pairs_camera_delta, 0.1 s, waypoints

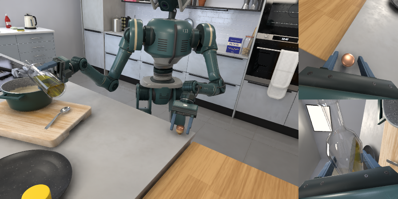R -416 -83 779, -41 42 -81, -28 79 55, 78. L 134 131 880, -29 91 -30, -94 -20 28, 60. Camera 1416, 7 -90 -42

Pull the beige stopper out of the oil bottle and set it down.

R: position x=-18 y=-5 z=+12 rotation rx=-3.8 ry=+2.4 rz=-4.4 grip=-10 | L: position x=+6 y=-23 z=+2 rotation rx=+0.2 ry=+0.1 rz=+0.1
